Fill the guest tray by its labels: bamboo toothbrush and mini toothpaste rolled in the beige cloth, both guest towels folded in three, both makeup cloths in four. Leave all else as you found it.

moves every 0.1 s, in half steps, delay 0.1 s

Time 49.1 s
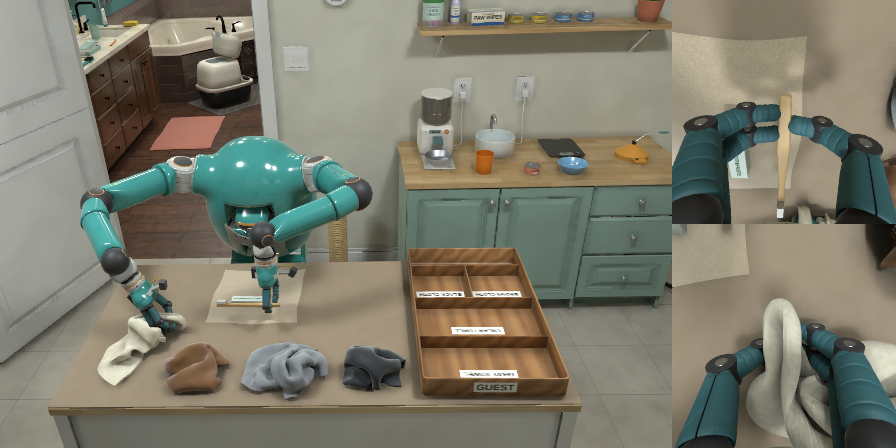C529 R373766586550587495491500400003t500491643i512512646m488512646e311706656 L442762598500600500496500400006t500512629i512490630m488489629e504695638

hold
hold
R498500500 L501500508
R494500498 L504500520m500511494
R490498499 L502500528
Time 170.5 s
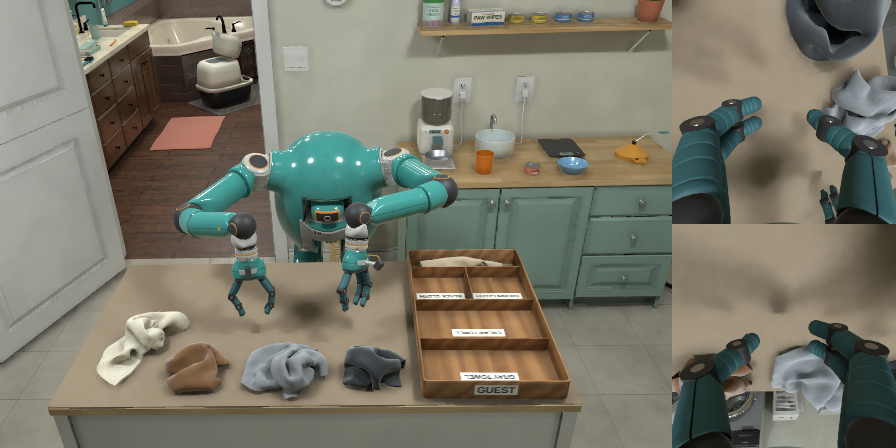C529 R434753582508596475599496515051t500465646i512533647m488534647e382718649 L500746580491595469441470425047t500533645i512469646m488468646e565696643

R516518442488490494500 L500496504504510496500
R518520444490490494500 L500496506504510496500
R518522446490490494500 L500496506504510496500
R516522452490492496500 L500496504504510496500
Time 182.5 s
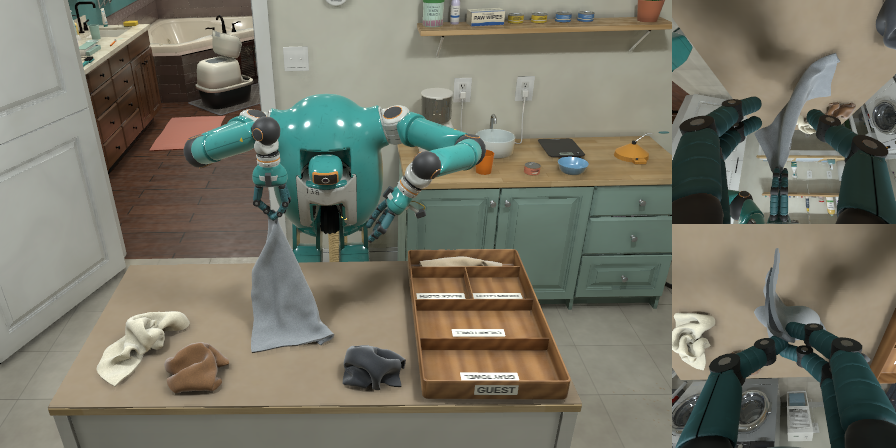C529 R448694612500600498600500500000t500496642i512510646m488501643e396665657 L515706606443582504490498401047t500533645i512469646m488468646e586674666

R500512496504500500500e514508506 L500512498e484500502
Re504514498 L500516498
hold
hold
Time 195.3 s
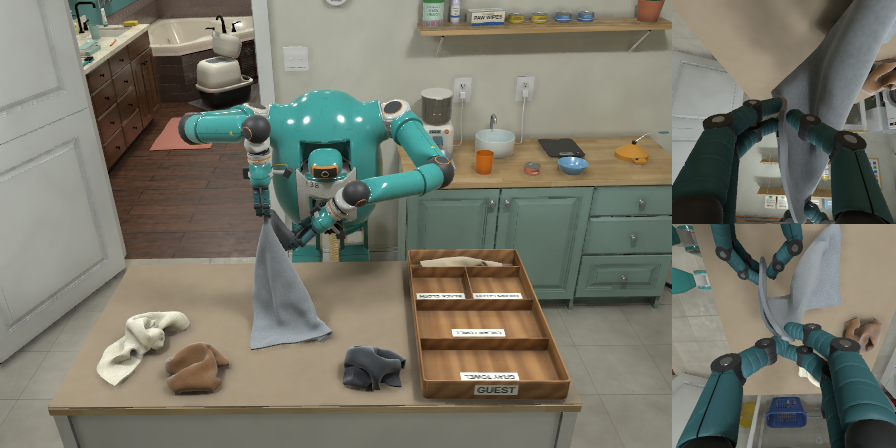C529 R443693612500600500499500400000t500497642i512508645m488501643e391652663 L459721619424564504494500400006t500511643i512489645m488488645e565690659

Lt500484492i500513494m500513494
Li500513494
Lt500485492m500513495
hold
Rt500517490
Lt500484492i500514494m500513494
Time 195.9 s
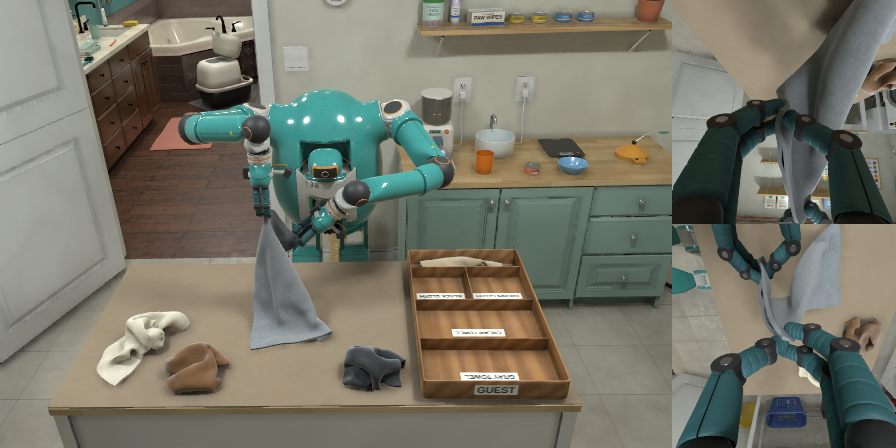C529 R443693612500600500499500400000t500497642i512508645m488501643e391652663 L459721619424564504494500400000t500506642i512493645m488492645e565689659

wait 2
Lm500514494
Lt500484491i500515493
hold
Lt500483491
Rt500512493i500487494m500493496 L500498500
R500502500t500502499i500495499m500502501 L504496500
Rt500485503i500510501m500516503 L508494498
R500504500t500490503i500503501m500510503 L508494498m500515493
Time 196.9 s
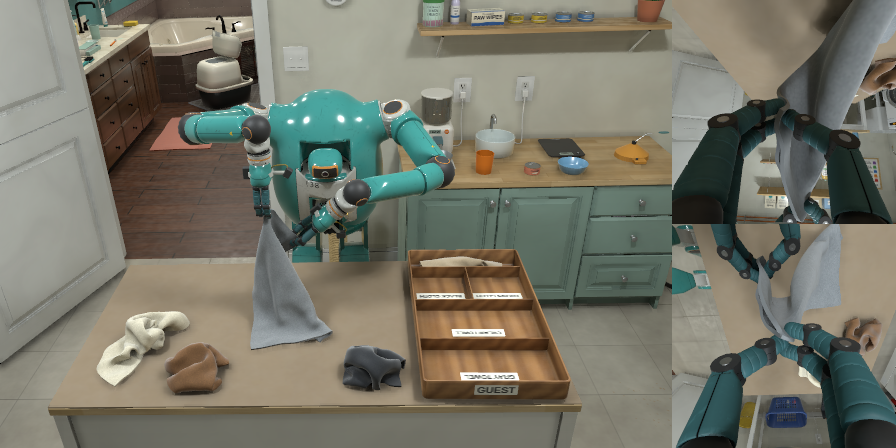C529 R443694612500600500499500400000t500495643i512509646m488503644e391652663 L460720618424564504494500400000t500506643i512493645m488492645e565689659

Rt500482502i500511500m500515502 L510492498
R498502500t500494501i500503500m500505501 L512488498
R494500500t500490500i500510500m500511500 L516484498500500498500
R490500502500500498500t500499500i500503500m500504500 L516478498500500496500
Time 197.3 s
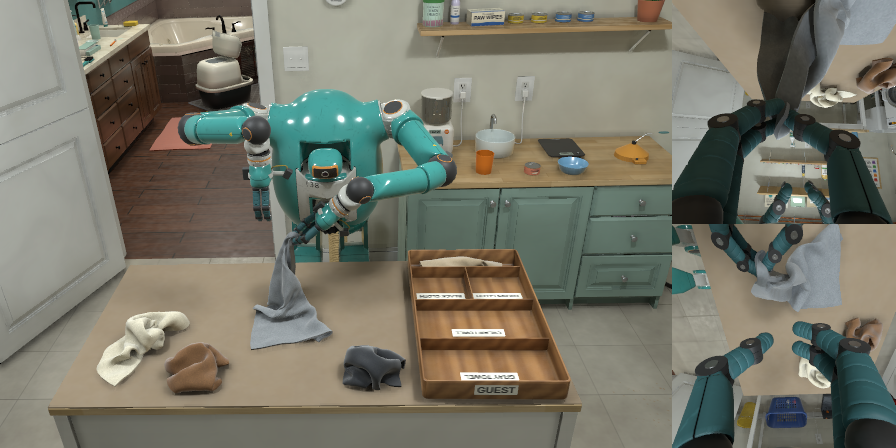C529 R442694612500600500499500400021t500480646i512518646m488517646e390652663 L463718618424565504494500400000t500506643i512493645m488493645e567688659

R482500504500500494500t500493500i500508500m500509500e478496512 L518468498500498492500
R472500504500500492500t500498500i500503500m500503500 L522460496500498490500
R466498504500500490500t500495500i500505500m500505500 L526454496500498486500
R462500506500500488500 L528452498500498484500
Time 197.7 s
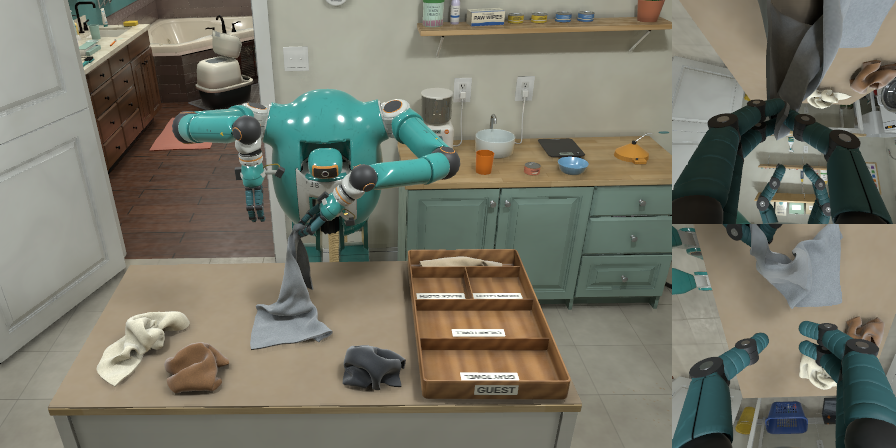C529 R438694613505600500499500400032t500475646i512524647m488524646e386652665 L467711617428569503495500400000t500506643i512493645m488493645e569682659

R462498506500500486500t500498500 L528448496500498484500
R464498506500500486500 L528452496500498484500
R470502506500500484500 L528456494500498484500
R476504508500500484500 L528460494500498486500
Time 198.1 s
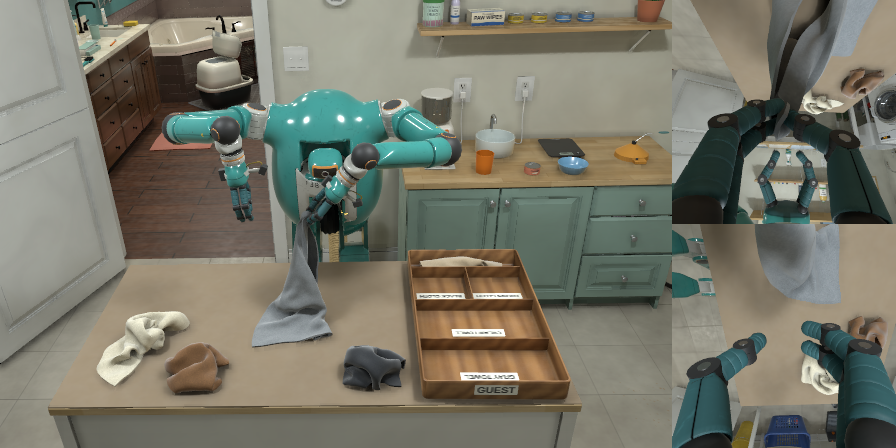C529 R429694614517599500499500400036t500473646i512526647m488526646e375655671 L474699616438579502498500400000t500506643i512493645m488493645e569669659

R478510508500500482500 L528462494500498488500
R480518510500500480500 L532462494500498488500
R480528512500498478500 L532462496500498486500
R480536512500498476500 L532460496500498486500
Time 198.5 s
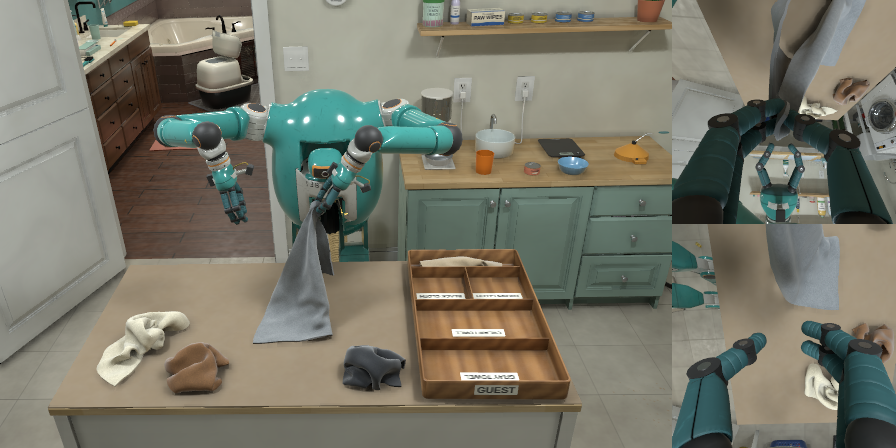C529 R426697616529596500499500400036t500473646i512526647m488526646e369658675 L480692615445583501499500400000t500506643i512493645m488493645e569664660

R482540512502500474500 L532462494500498488500
R484540512502500474500 L532466494500498488500
R484538510500498476500 L530470496500498488500
R486536510500498478500 L524472496500500490500
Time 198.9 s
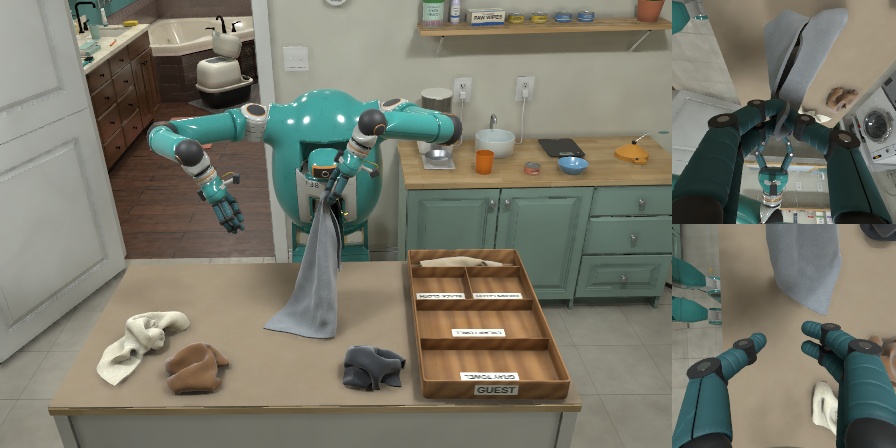C529 R422706619548588501500500400036t500473646i512526647m488526646e359666684 L488684614454589500501500400000t500506643i512493645m488493645e569655661

R490530508500500482500 L520478496500500492500
R492522506500500488500e486508516 L514484498500500494500i500515493
R496512504500500494500 L510490498
R500504500 L504496500500500498500
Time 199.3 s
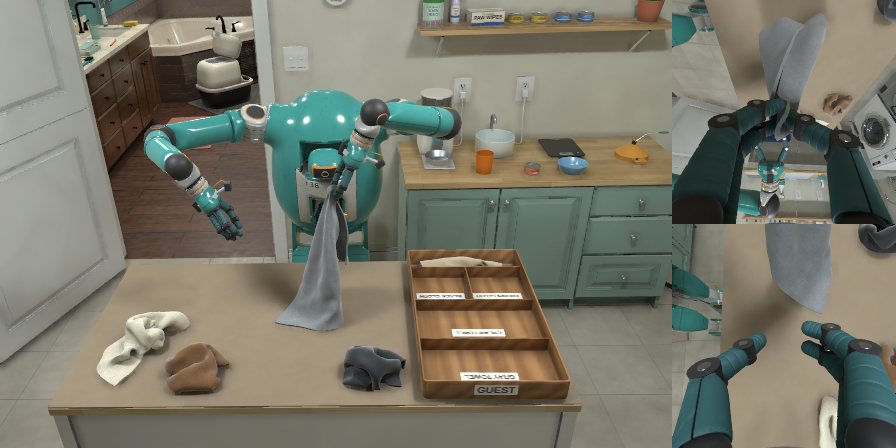C529 R420711620557582501501500400036t500473646i512526647m488526646e356669688 L492680613458591500501500400000t500506643i512493645m488493645e568653661

hold
R500500500
hold
hold
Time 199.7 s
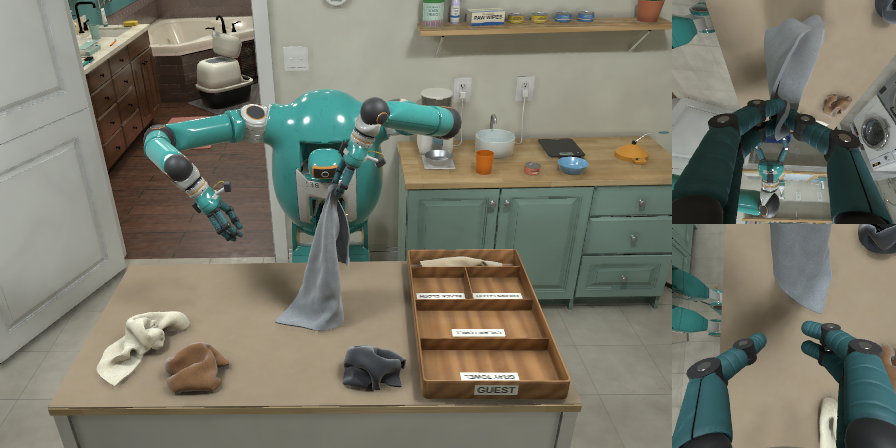C529 R420711620557582501501500400036t500473646i512526647m488526646e356669688 L492680613458591500501500400000t500506643i512493645m488493645e568652661

hold
hold
hold
hold
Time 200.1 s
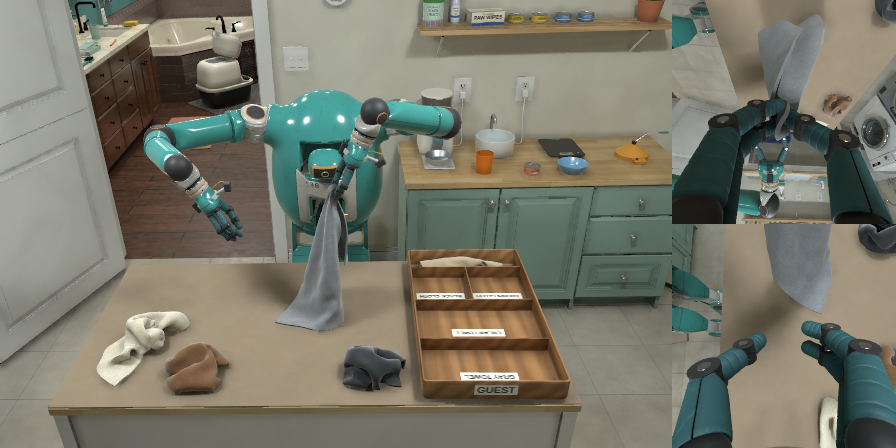C529 R420711620557582501501500400036t500473646i512526647m488526646e356669688 L492680613458591500501500400000t500506643i512493645m488493645e568652661

hold
hold
hold
hold
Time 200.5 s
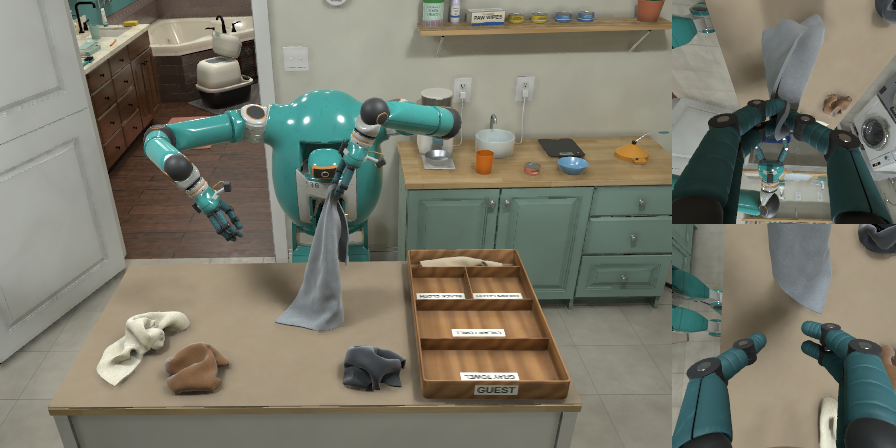C529 R420711620557582501501500400036t500473646i512526647m488526646e356669688 L492680613458591500501500400000t500506643i512493645m488493645e568652661

hold
hold
hold
hold
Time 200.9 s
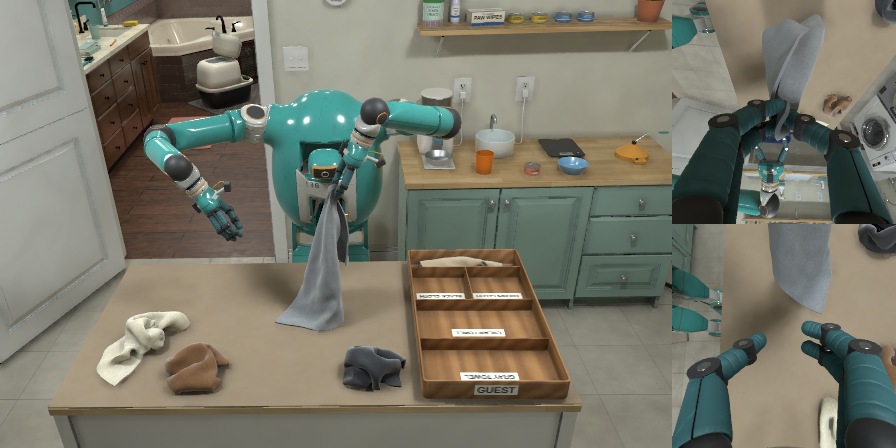C529 R420711620557582501501500400036t500473646i512526647m488526646e356669688 L492680613458591500501500400000t500506643i512493645m488493645e568652661

hold
hold
hold
hold
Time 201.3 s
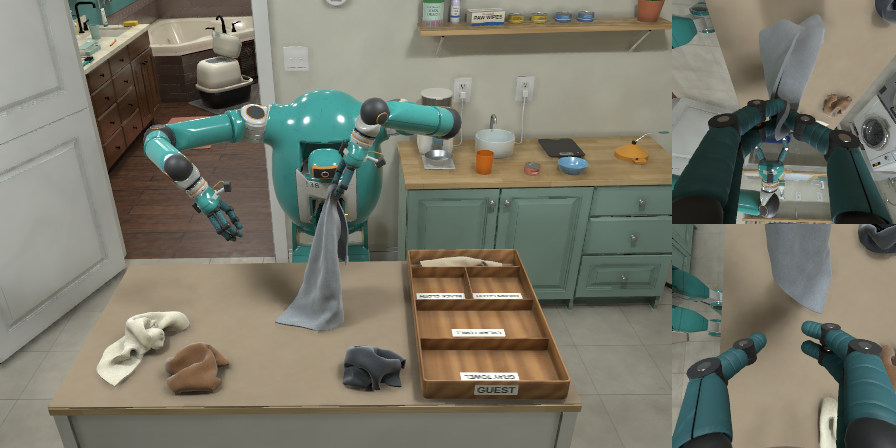C529 R420711620557582501501500400036t500473646i512526647m488526646e356669688 L492680613458591500501500400000t500506643i512493645m488493645e568652661

hold
R498500502498498500500 L496498498500494500500
R496500504496496500500 L490498496502488500500
R496500504494496502500 L486496494502486500500
R496500506492494504500 L486496492502484500500
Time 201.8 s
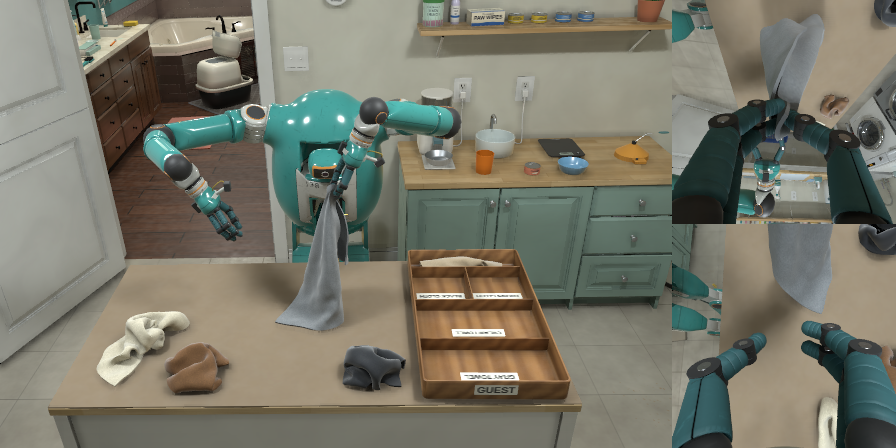C529 R420711621557582500502498400036t500473646i512526647m488526646e355669689 L491680613458591498507501400000t500506643i512493645m488493645e567651661

R496500506490494504500 L484494492502482500500
R494500506490494504500 L482492490504480498500i500515493
R492500508490492504500 L478492490504478498500
R492500508490492504500 L478492490504478500500
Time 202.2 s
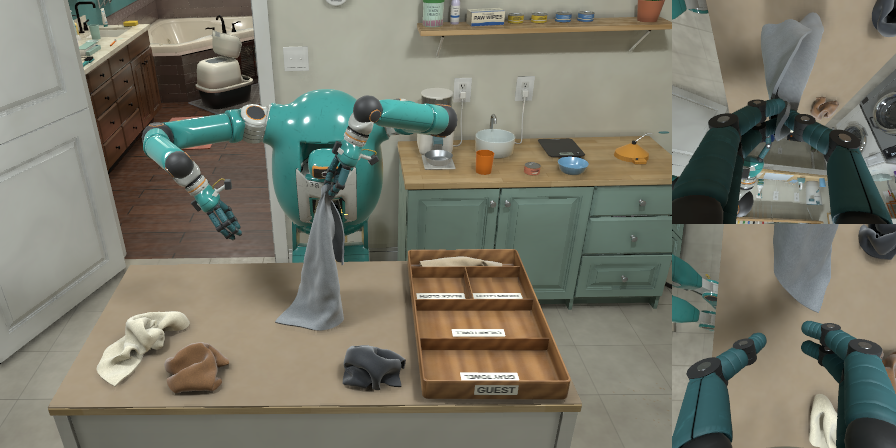C529 R419711622554584496507491401036t500473646i512526647m488526646e354668691 L487678611460591495521503402000t500506643i512493645m488493645e563649660

R492500508488492504500 L478492490504476500500
R492498508488492504500 L478492490504476498500t500482490
R492500510488492506500 L476492490504474498500
R492500510488492506500 L474492490504474498500
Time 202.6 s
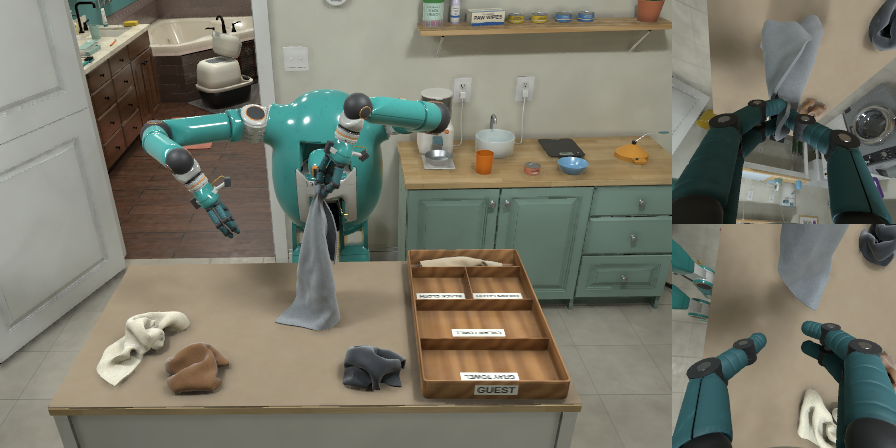C529 R417711624552585492514483402036t500473646i512526647m488526646e352667695 L482677608462592490538506408000t500506643i512493645m488493645e557647660

R492500510488492506500 L476492490504472500500i500515493
R492498510486492504500 L476490490504472500500
R494498510486492504500 L478492490504472498500
R494500510488490506500 L476492490504474498500
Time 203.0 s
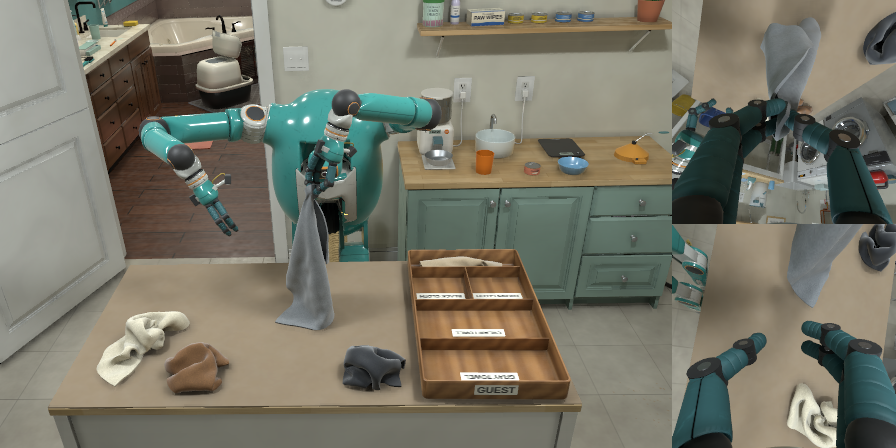C529 R415711625549586487520475405036t500473646i512526647m488526646e350666698 L477675606465593486555509417000t500506643i512494645m488493645e553644659

R494500510488490506500 L476492490504474500500
R496500508488492504500 L478492490504474500500
R498500508488492504500 L480494492504474498500
R500500508490492504500 L482494494504474498500
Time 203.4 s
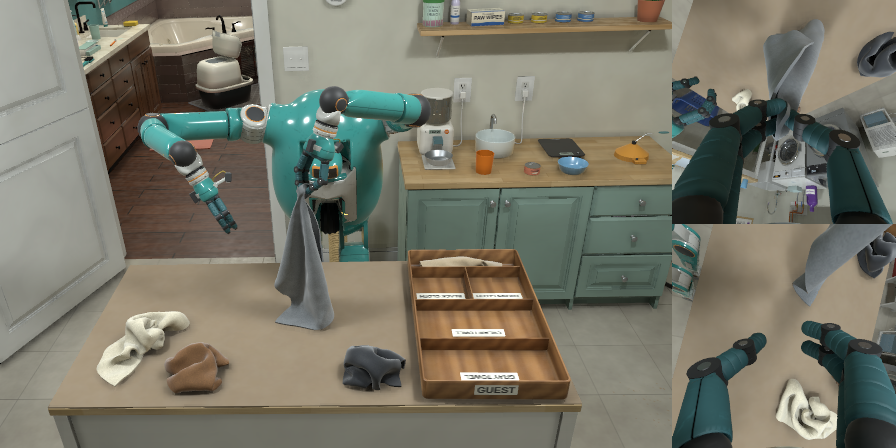C529 R414711628546587482528466410036t500473646i512526647m488526646e348664703 L472673604469594483572511432000t500506643i512494645m488493645e543641660

R500500508490494504500 L484496494502476500500
R500500508490494504500 L486496494502476502500
R502500508490492504500 L486496496502476504500
R502500508488492506500 L486496496502474504500
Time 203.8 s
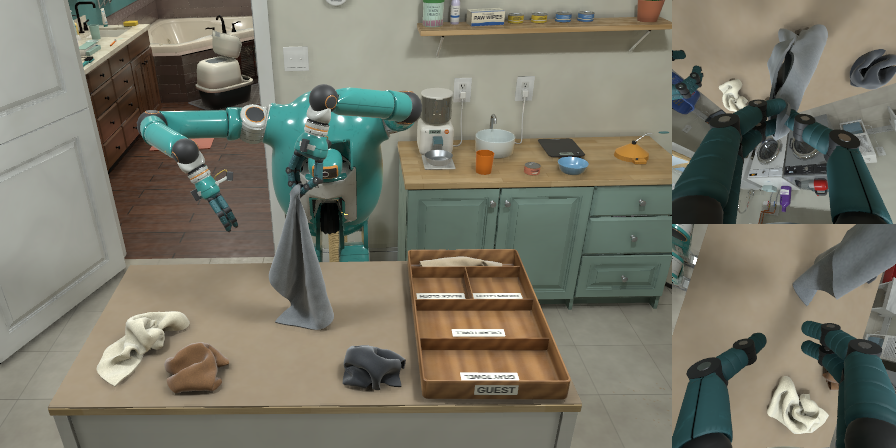C529 R414711629545587477534460415036t500473646i512526647m488526646e347663706 L468672602472594479584513447000t500506643i512494645m488493645e539639660

R502502508488492506500 L484498496502472504500
R502502508488492504500 L484496496502472504500
R504502510488492504500 L486496494500472504500
R506502510488492504500 L486496496500472504500
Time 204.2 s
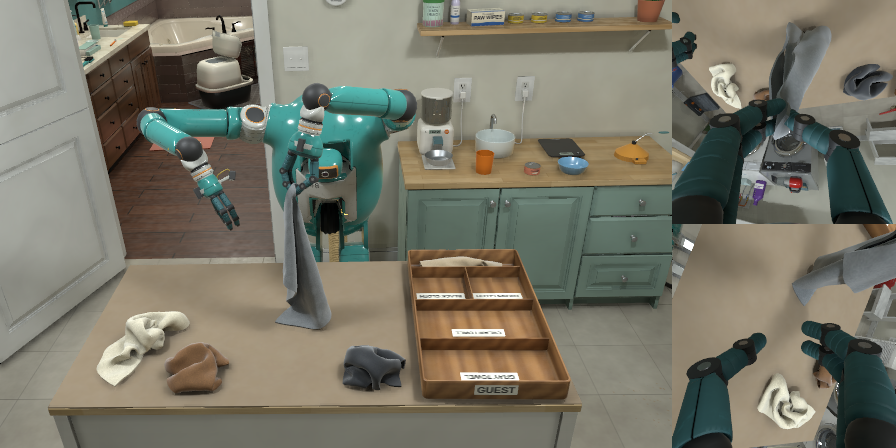C529 R414711631543586472541454421036t500473646i512526647m488526646e346661709 L465672601474593475593516466000t500506643i512494645m488493645e535638661

R504504508490492504500 L488498498502472504500
R504504508490492506500 L488498496502472504500
R504504510488492506500 L486496496502474504500
R504504510488492504500 L486496496502474504500
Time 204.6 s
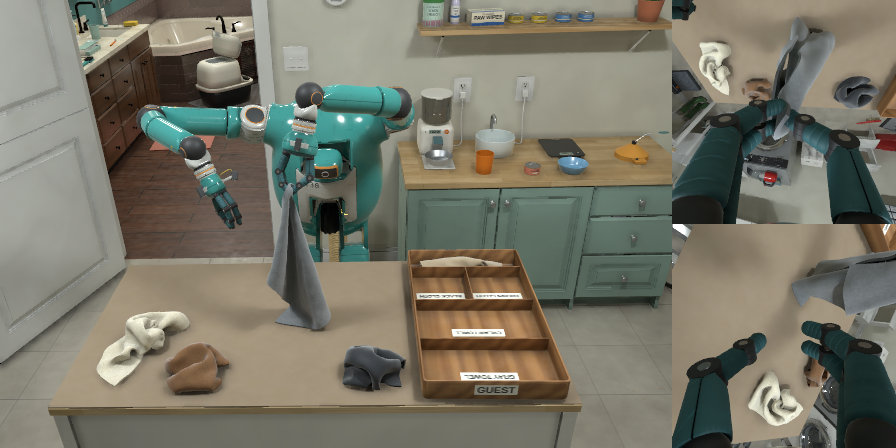C529 R416712633541585467548449428036t500473646i512526647m488526646e345660712 L462671600477593471597519486000t500506643i512494645m488493645e531637662

R504504508490492504500 L490498496502474504500
R504502508492494504500 L490498498500476502500
R504504506492494504500 L490498498500478502500
R504504506492494502500 L490498498502480504500
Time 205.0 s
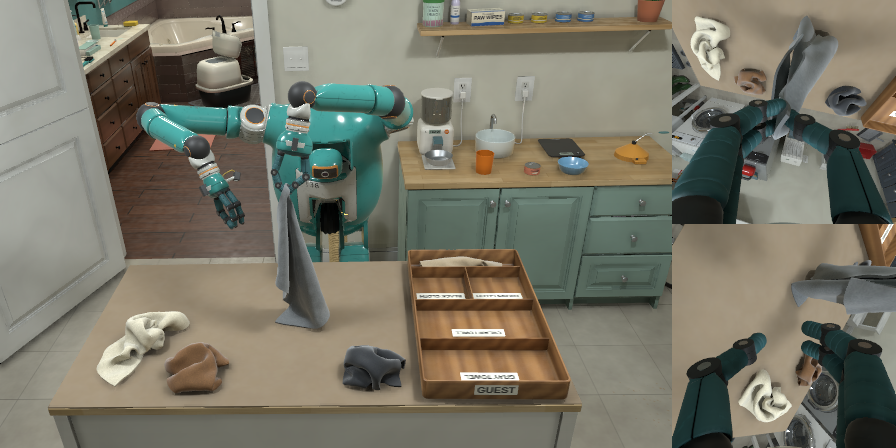C529 R416713634540584463553446435036t500473646i512526647m488526646e345659714 L460671600481593468598522505000t500506643i512494645m488493645e527636663

R502504506492496502500 L492498498502482504500
R502502504494496502500 L494498498500484502500
R502500504496496502500 L494498498500488502500
R500500504496498502500 L494498500500492500500
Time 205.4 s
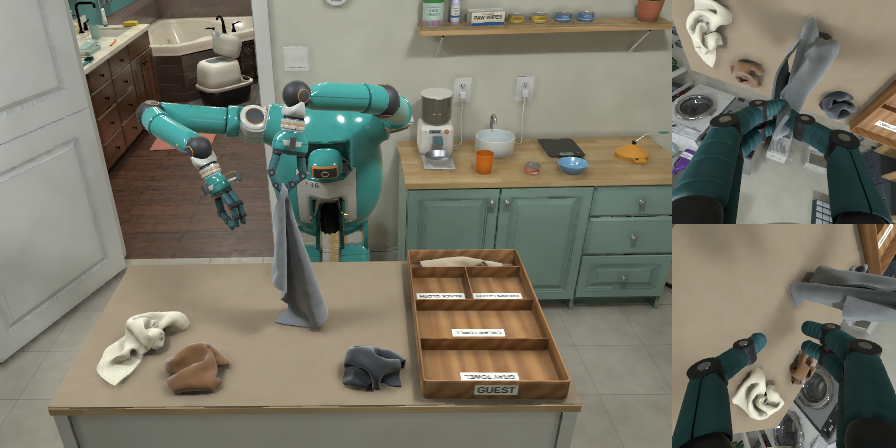C529 R417713636540582460556443440036t500473646i512526647m488526646e345658715 L458670599483593467595524518000t500506643i512494645m488493645e524636664

L498498500500496500500
hold
hold
hold
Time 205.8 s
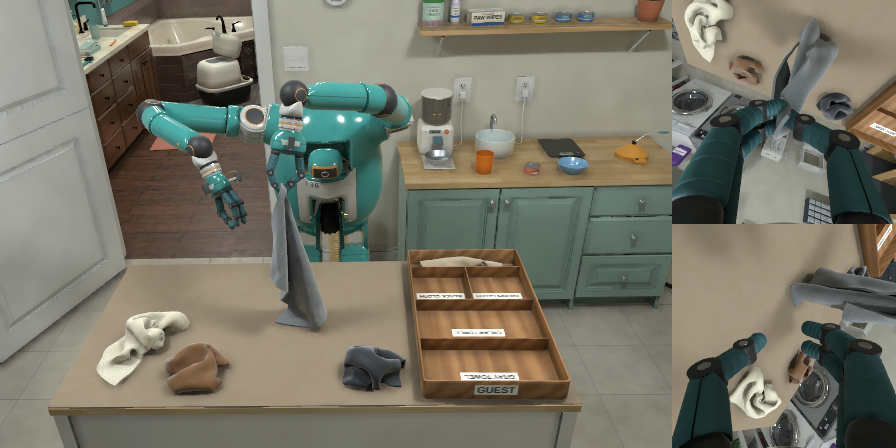C529 R417713636540582459557443441036t500473646i512526647m488526646e345658716 L458670599484593466595524521000t500506643i512494645m488493645e523636664

hold
hold
hold
hold
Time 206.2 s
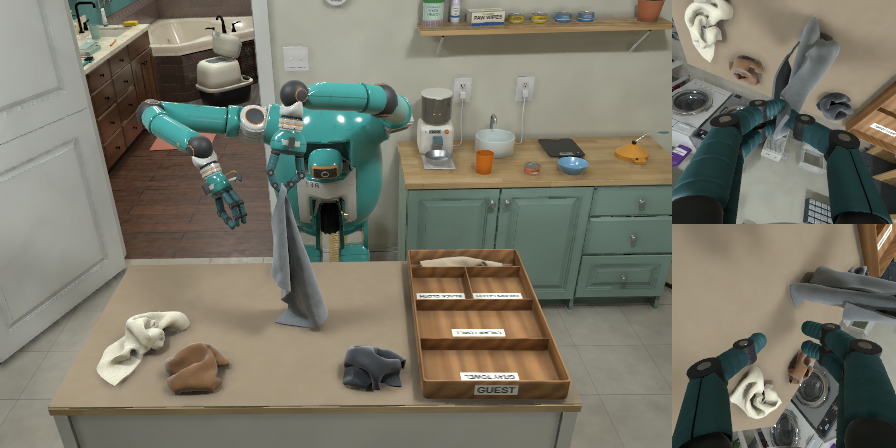C529 R417713636540582459557443441036t500473646i512526647m488526646e345658716 L458670599484593466595524521000t500506643i512494645m488493645e523636664

hold
hold
hold
hold
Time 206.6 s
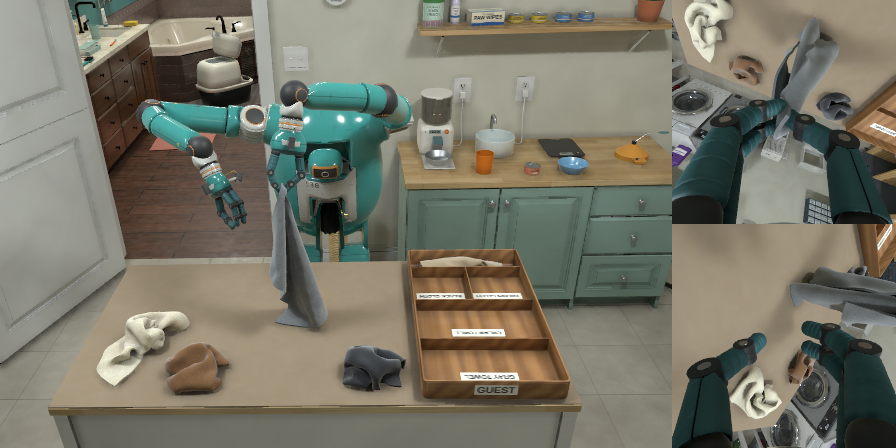C529 R417713636540582459557443441036t500473646i512526647m488526646e345658716 L458670599484593466595524521000t500506643i512494645m488493645e523636664

hold
hold
hold
hold
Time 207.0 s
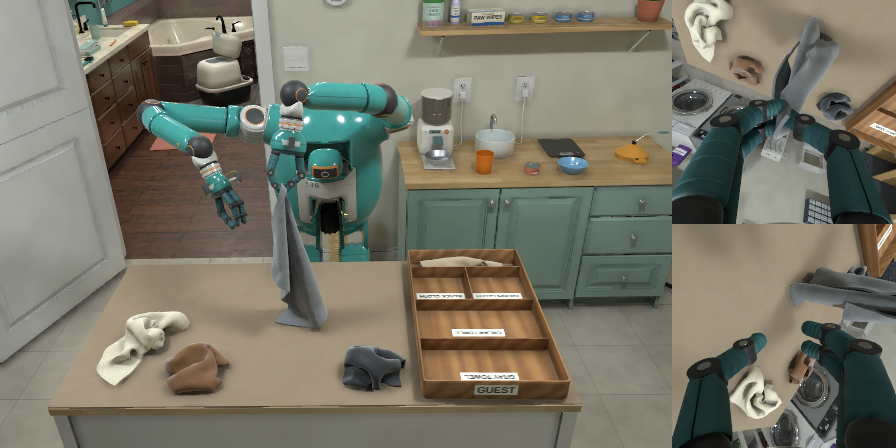C529 R417713636540582459557443441036t500473646i512526647m488526646e345658716 L458670599484593466595524521000t500506643i512494645m488493645e523636664

hold
R504500498500504496500
R508500496502510492500
R512500496502512490500
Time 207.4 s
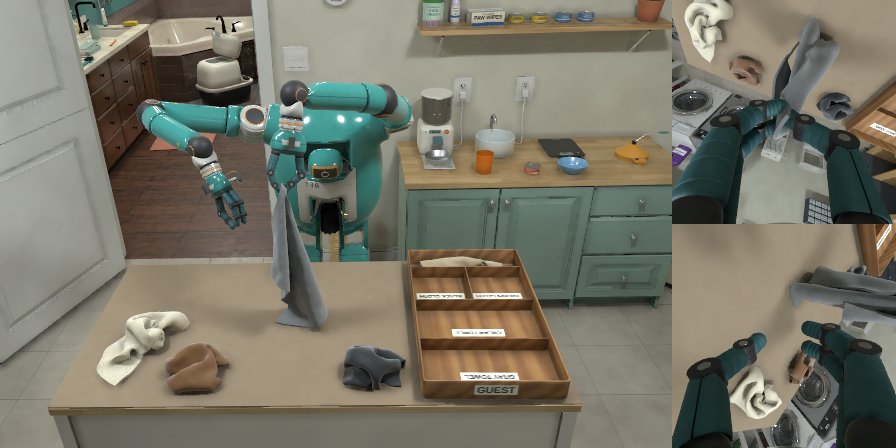C529 R417713636541581458554442440036t500473646i512526647m488526646e345658716 L458670599484593466595524521000t500506643i512494645m488493645e523636664

R514500496502514488500
R514498494502518486500
R516498494504520484500t500501500
R518498494504522482500i500499500m500499500
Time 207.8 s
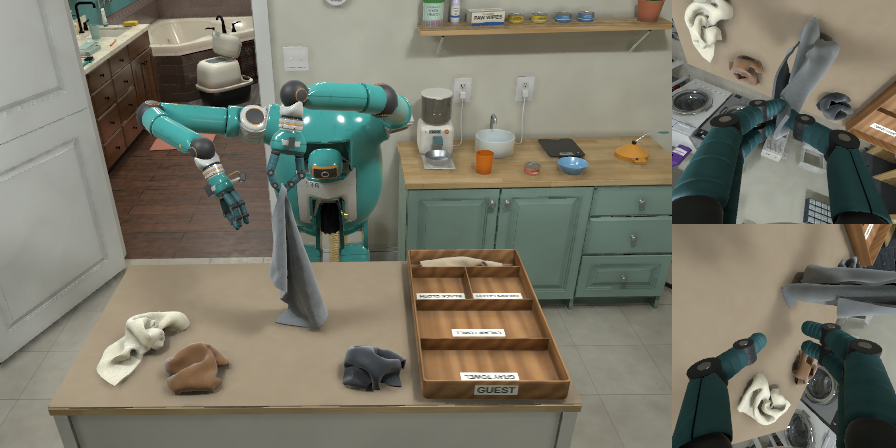C529 R420713634543578455541438432036t500473646i512526647m488526646e345659715 L458670599484593466595524521000t500506643i512494645m488493645e523636664

R520498492504522482500m500499500
R522498492504524480500t500504499i500497500m500497500
R522498492504526480500t500501500i500499500m500501500
R522498492504526478500t500504499i500497499m500498499
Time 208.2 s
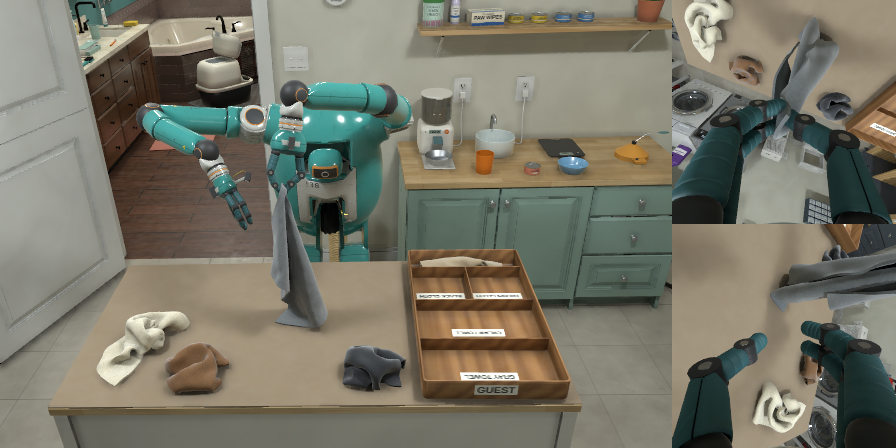C529 R425712633545574450522437426034t500474645i512525647m488525646e345661714 L458670599484593466595524521000t500506643i512494645m488493645e523636664

R522498492504526478500t500500501i500499500m500500501
R522498490504526478500m500499500
R522498490504528478500t500499500i500501500m500501500e504512484
R522500490504528478500i500500501m500499500
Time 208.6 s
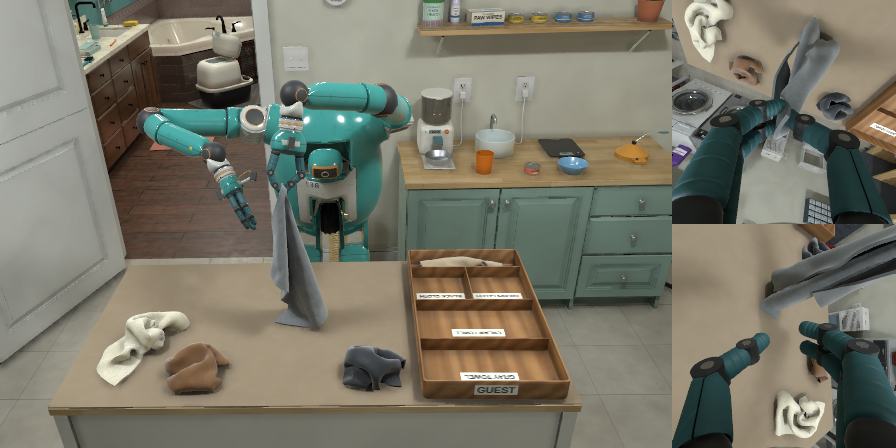C529 R429712631547568443496438422031t500476646i512523646m488524647e345664711 L458670599484593466595524521000t500506643i512494645m488493645e523636664

R522498490504528478500m500499500
R520500490506528478500i500499500
R520498488504528478500m500500501
R520500488504526478500t500501500m500499500
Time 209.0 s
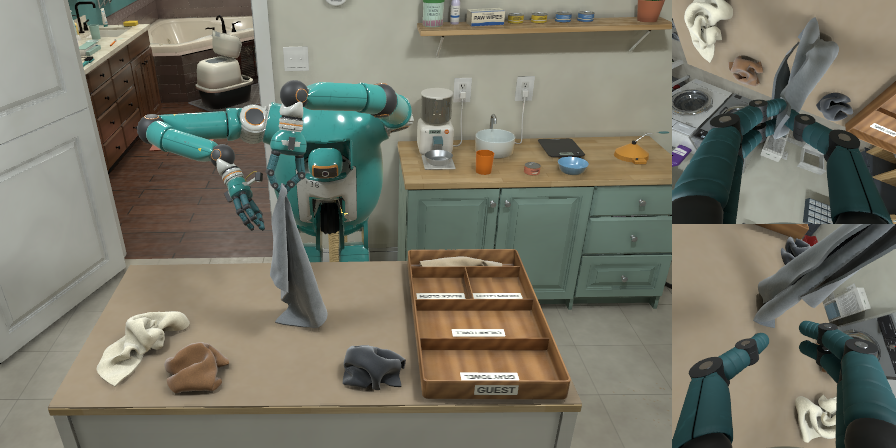C529 R435711628544562435466444424031t500475645i512523647m488524646e346670705 L458670599484593466595524521000t500506643i512494645m488493645e523636664

R520500488504524480500
R518500488504524480500
R516502488502524480500
R516502484500524478500t500503499i500497499m500497499
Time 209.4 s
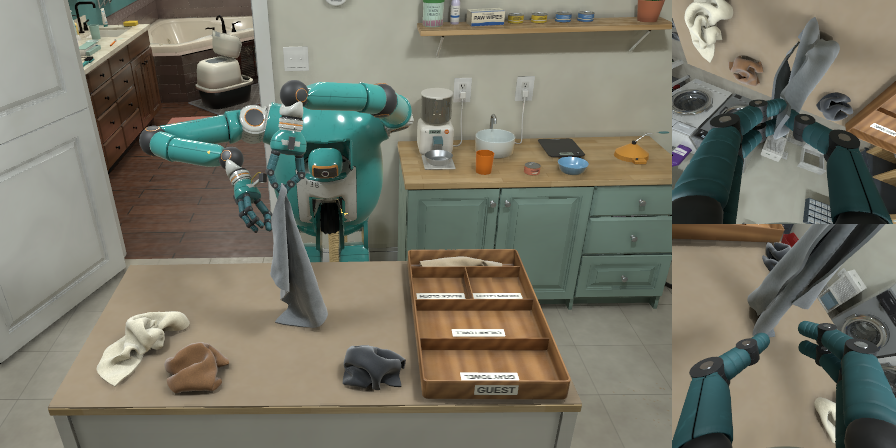C529 R438711625541558430447452430030t500476645i512523646m488523647e348676701 L458670599484593466595524521000t500506643i512494645m488493645e523636664

R516504482500524476500t500500501i500499500m500499500
R516506478500524476500
R518508476498524476500t500499500e522552474
R518510476498524476500
